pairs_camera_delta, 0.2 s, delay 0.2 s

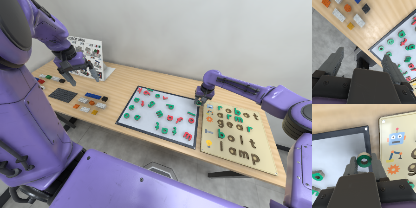R 285 -10 691, 0 58 81, 96 22 -16, 36. L -337 -112 496, 0 59 81, 96 -23 17, 94. Base. Camera 604, 0 -59 -81

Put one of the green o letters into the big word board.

R: position x=+73 y=+87 z=-68 rotation rx=-0.3 ry=-0.2 rz=+0.2 grip=-3 | L: position x=+0 y=+0 z=-1 rotation rx=+0.1 ry=+0.0 rz=+0.0 | base forward=+0 left=+0 turn_left=+0.0
